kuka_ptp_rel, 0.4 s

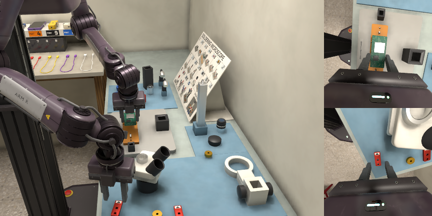R joints -33 2 31 99 -45 -64 121, 211 -374 55, 0 0 -100, 97 -26 0, 40. L joints 6 6 -67 82 7 -95 -30, 263 -8 75, -1 31 -95, 100 2 0, 43. Torso joints 887. Base. Camera 269 -968 655, 10 86 -49, 99 -12 -1

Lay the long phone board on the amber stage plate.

R: PTP_REL {A1 0.03, A2 0.01, A3 0.04, A4 -0.05, A5 -0.04, A6 0.01, A7 -0.01}
L: PTP_REL {A1 0.43, A2 -2.28, A3 -0.28, A4 -5.94, A5 -0.17, A6 3.69, A7 0.51}
L: GRIP(37.7)
